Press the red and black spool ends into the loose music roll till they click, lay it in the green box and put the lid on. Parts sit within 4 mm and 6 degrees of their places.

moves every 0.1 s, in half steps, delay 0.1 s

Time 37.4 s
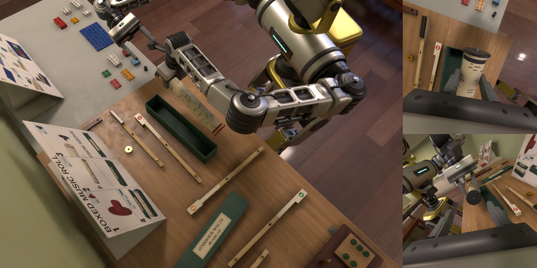C564 R458705436571520432429525434076e486684498 L481716411486598514569500572042e531656345

L490500489
L479502478499500498500
L467508460497500497500
L460516450495500497500
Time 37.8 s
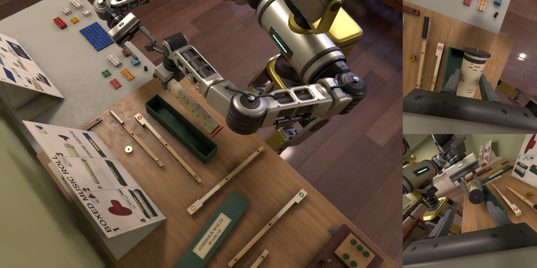C564 R458705436571520432429525434076e486684498 L478716409486598514569499572042e531657345

L464534455495500497500
L476550473495500495500
L489558489495500495500
L499558498495500497500
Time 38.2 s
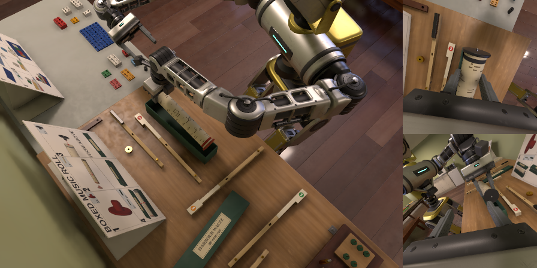C564 R458705436571520432429525434076e486684498 L471724400489599511570500572042e530662345

L504550499
L506540500497498497500
L507530498
L507520496497500497500
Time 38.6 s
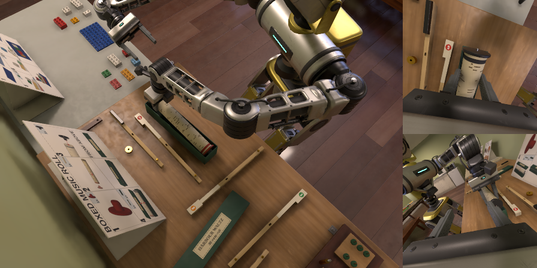C564 R458705436571520432429525434076e486684498 L471735399491599509569500572042e529667347

L506516491497500497500
L506516491495500495500
hold
L502500501
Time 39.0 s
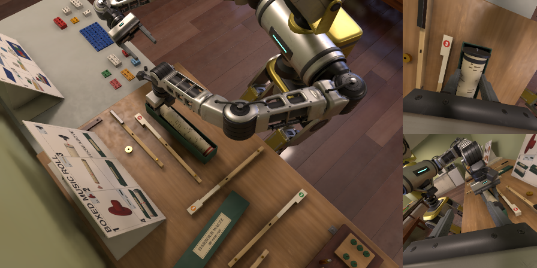C564 R458705436571520432429525434076e486684498 L472739398493600507569500572042e529669348

R500500500
hold
L500500500500500500518
hold
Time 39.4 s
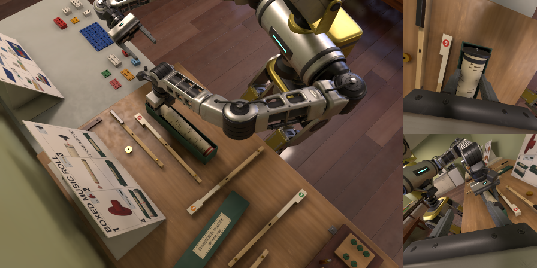C564 R458705436571520432429525434076e486684498 L472740398493600507569500572042e529670348

hold
hold
L500496500
L500482500
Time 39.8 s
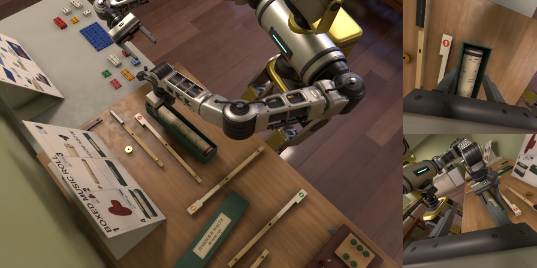C564 R458705436571520432429525434076e486684498 L472740398493600507569500572060e529670348

L501466498500502500500
L506448485500506500500
L515440467500510500526
L527458437499520498500
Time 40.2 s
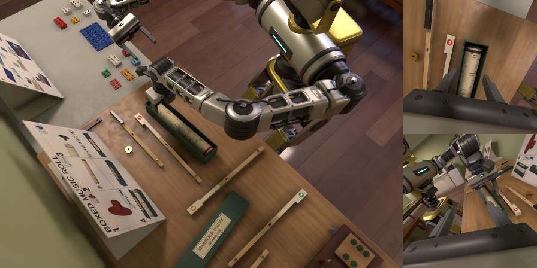C564 R458705436571520432429525434076e486684498 L473730396493600507571500570060e530666346

L538486413499530498500e537482423
L542500404499536498500
L542502404499536498500
L540502405499534498500
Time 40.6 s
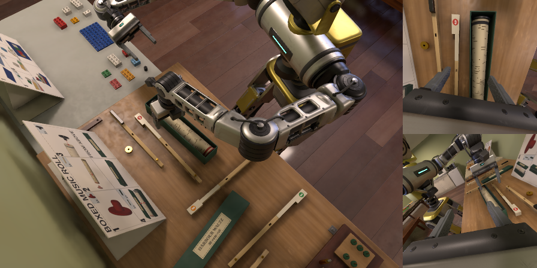C564 R458705436571520432430526434076e486685498 L482727377496600507586500552086e537661330

L540504403499534498500
L540508403496536499500
L540510403496536499500
L538508403499534498500
